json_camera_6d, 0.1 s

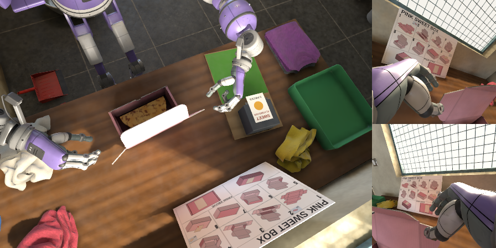R -257 62 563, 63 -2 78, 53 74 -41, 36, tips 15 21 124, 23 73 125, 7 72 125, -10 40 66. L 95 -80 711, -83 48 28, -46 -88 14, 37, tips 15 -21 124, 24 -73 125, 6 -73 126, -10 -40 67. Base. Camera 843, 8 -27 -96
{"right": {"position": [-0.257, 0.062, 0.563], "rotation": [0.568, -0.672, -0.474, 0.534, 0.740, -0.410], "gripper": 0.036, "thumb": [0.015, 0.021, 0.124], "index": [0.023, 0.073, 0.125], "middle": [0.007, 0.072, 0.125], "ring": [-0.010, 0.040, 0.066]}, "left": {"position": [0.095, -0.080, 0.711], "rotation": [-0.310, 0.013, -0.951, -0.458, -0.878, 0.137], "gripper": 0.037, "thumb": [0.015, -0.021, 0.124], "index": [0.024, -0.073, 0.125], "middle": [0.006, -0.073, 0.126], "ring": [-0.010, -0.040, 0.067]}, "base": [0.000, 0.000, 0.000]}

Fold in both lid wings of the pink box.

{"right": {"position": [-0.264, 0.075, 0.566], "rotation": [0.603, -0.600, -0.526, 0.546, 0.791, -0.276], "gripper": 0.036, "thumb": [0.016, 0.021, 0.124], "index": [0.023, 0.073, 0.125], "middle": [0.007, 0.072, 0.125], "ring": [-0.010, 0.040, 0.066]}, "left": {"position": [0.093, -0.074, 0.712], "rotation": [-0.307, 0.025, -0.952, -0.448, -0.886, 0.121], "gripper": 0.037, "thumb": [0.015, -0.021, 0.124], "index": [0.023, -0.072, 0.125], "middle": [0.006, -0.073, 0.126], "ring": [-0.010, -0.040, 0.066]}, "base": [0.000, 0.000, 0.000]}
